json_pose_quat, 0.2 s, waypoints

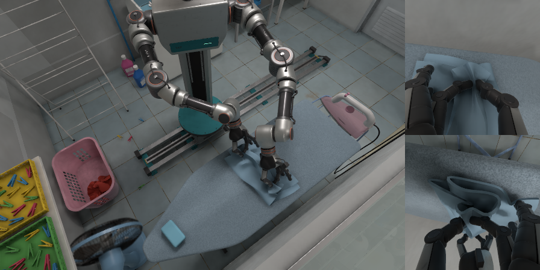R 713 152 925, 59 20 -78, -55 81 -21, 0, tips 0 -16 144, 23 81 143, 0 1 139, -23 78 145. L 879 245 929, 68 9 -73, 34 -92 21, 1, tips 0 12 143, 23 -78 145, 0 -6 141, -23 -83 142. Base. Camera 1125 -37 1913, -48 1 -88, 13 99 -7
{"right": {"position": [0.713, 0.152, 0.925], "rotation": [0.331, -0.312, 0.891, -0.003], "gripper": 0.000, "thumb": [0.000, -0.016, 0.144], "index": [0.023, 0.081, 0.143], "middle": [0.000, 0.001, 0.139], "ring": [-0.023, 0.078, 0.145]}, "left": {"position": [0.879, 0.245, 0.929], "rotation": [0.034, 0.908, 0.203, 0.366], "gripper": 0.001, "thumb": [0.000, 0.012, 0.143], "index": [0.023, -0.078, 0.145], "middle": [0.000, -0.006, 0.141], "ring": [-0.023, -0.083, 0.142]}, "base": [0.000, 0.000, 0.000]}

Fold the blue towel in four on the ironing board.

{"right": {"position": [0.716, 0.152, 0.922], "rotation": [0.334, -0.312, 0.890, -0.008], "thumb": [0.000, 0.013, 0.128], "index": [0.023, 0.078, 0.144], "middle": [0.000, -0.025, 0.122]}, "left": {"position": [0.883, 0.246, 0.925], "rotation": [0.041, 0.906, 0.200, 0.370], "gripper": 0.000, "thumb": [0.000, -0.014, 0.128], "middle": [0.000, 0.025, 0.121], "ring": [-0.023, -0.078, 0.145]}}
